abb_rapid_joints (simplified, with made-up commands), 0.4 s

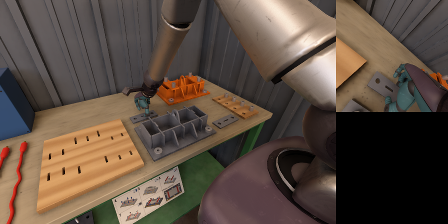R joints -7 57 -2 88 -69 0 72, 656 71 7, -4 0 -100, 100 6 -4, 36, tips 15 12 112, 15 82 113, 6 44 74, -10 40 66, -22 40 59. Torso joints 771. Base. Camera 60 273 434, 71 -42 -56, -50 -87 1
MoveAbsJ [-7.0,57.1,-2.0,88.4,-69.0,-0.3,72.1], v10, fine, tool0;
g_MoveTo 36.5;
Set_thumb [14.8,11.5,112.2];
Set_index [15.3,82.4,113.1];
Set_middle [6.1,43.5,74.3];
Set_ring [-10.0,40.3,66.1];
Set_little [-21.6,39.6,59.3];
Set_torso [771.0];
Set_base [0.0,0.0,0.0];

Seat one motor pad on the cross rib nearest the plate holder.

MoveAbsJ [-8.0,56.9,-3.4,89.0,-68.6,-0.9,72.9], v20, fine, tool0;
Set_thumb [14.8,11.6,112.1];
Set_middle [6.1,43.3,74.4];
Set_ring [-10.4,40.0,65.7];
Set_little [-21.4,39.6,58.8];
Set_base [-0.1,-0.1,0.0];
